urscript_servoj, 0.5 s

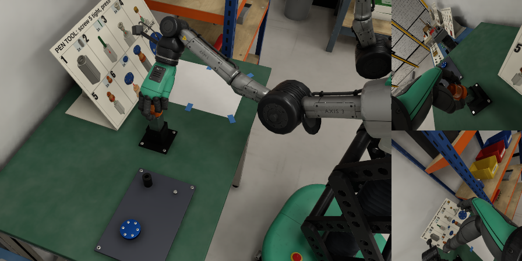R joints 31 -13 -18 130 -11 -93 93, 507 -31 448, 61 74 -29, 70 -67 -24, 96, tips 15 -12 123, 21 106 124, 4 106 125, -13 107 122, -28 104 102. L joints 53 4 -10 53 -27 -110 94, 588 320 138, 0 -1 -100, 17 -99 1, 36, tips 15 -20 125, 24 -70 126, 6 -71 126, -10 -40 66, -21 -39 59. Torso joints 345. Base. Camera 108 764 841, 38 -50 -78, -79 -61 0
servoj([0.5441, -0.2318, -0.3158, 2.2631, -0.1847, -1.6309, 1.6145]) # right
rq_move(0) # right
set_thumb([0.015, -0.012, 0.123]) # right
set_index([0.021, 0.106, 0.124]) # right
set_middle([0.004, 0.106, 0.125]) # right
set_ring([-0.013, 0.107, 0.122]) # right
set_little([-0.028, 0.104, 0.102]) # right
servoj([0.9278, 0.0778, -0.1689, 0.9238, -0.4730, -1.9115, 1.6400]) # left
rq_move(160) # left
set_thumb([0.015, -0.020, 0.125]) # left
set_index([0.024, -0.070, 0.126]) # left
set_middle([0.006, -0.071, 0.126]) # left
set_ring([-0.010, -0.040, 0.066]) # left
set_little([-0.021, -0.039, 0.059]) # left
set_torso([0.345])
set_base([0.000, 0.000, 0.0000])

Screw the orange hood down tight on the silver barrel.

servoj([0.5443, -0.2320, -0.3169, 2.2635, -0.1856, -1.6315, 1.6148]) # right
servoj([0.7901, 0.1467, -0.2070, 1.1722, -0.3997, -1.8246, 1.3706]) # left
rq_move(209) # left
set_thumb([0.016, -0.039, 0.120]) # left
set_index([0.023, -0.060, 0.123]) # left
set_middle([0.006, -0.063, 0.123]) # left
set_ring([-0.010, -0.040, 0.061]) # left
set_little([-0.020, -0.039, 0.056]) # left
set_base([0.000, 0.000, 0.0001])
